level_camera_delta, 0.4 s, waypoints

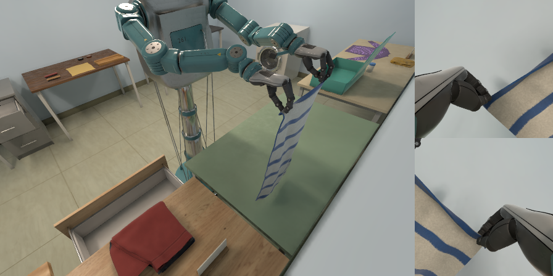R 219 356 519, 35 85 -39, 57 -53 -63, 1, tips 12 39 123, 19 54 125, 3 57 126. L 387 341 669, 36 85 -38, -59 53 61, 0, tips 11 -49 121, 20 -46 123, 3 -53 124. Base. Camera 1745, -4 67 74, 100 7 0

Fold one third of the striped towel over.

R494526506500501500499t507526488i501484493m502490495 L495529508501500500500t507483491i500511493m502508496
